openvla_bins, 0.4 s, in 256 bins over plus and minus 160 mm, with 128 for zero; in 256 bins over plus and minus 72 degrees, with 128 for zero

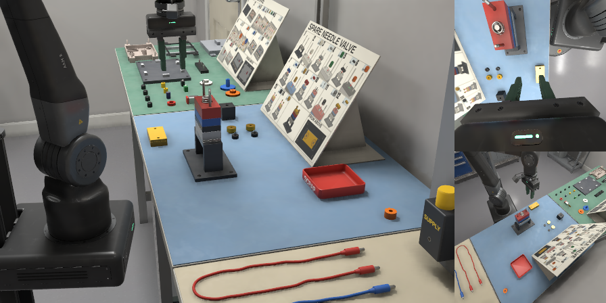R -131 -211 1371, 1 91 42, -97 11 -21, 36. Base. Camera 598, -1 -91 -41

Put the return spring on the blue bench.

168 129 81 128 128 128 86 128 128 128
